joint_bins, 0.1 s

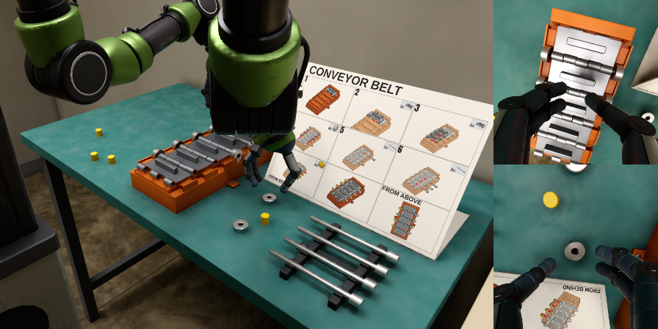R joints -43 19 62 -33 -99 -62, 456 55 893, -1 5 -100, -25 97 5, 47, tips 0 -33 145, 12 32 146, -12 32 146. L joints 9 4 99 33 -96 92, 515 249 996, 10 13 -99, 15 -98 -12, 22, tips 0 20 145, 12 -19 146, -12 -19 146. Torso joints 812. Base. Camera -155 -415 1379, 65 57 -50, 66 -75 0

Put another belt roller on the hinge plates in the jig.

128 130 121 128 132 131 95 128 128 128 128 128 128 128 128 128 128 128 128 128 128 128 44 128 128 128 128 128 128 128 128 128 128 128 128 128
